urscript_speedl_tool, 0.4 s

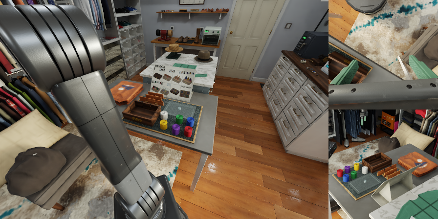R -387 380 466, -1 100 0, -94 0 -33, 110. Base. Camera 725, -1 65 76, 100 2 0

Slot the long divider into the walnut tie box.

speedl(in_tool([0.007, 0.008, -0.002, 0.01, 0.00, 0.00]), a=5)
rq_move(0)
set_base([0.093, 0.068, -0.357])
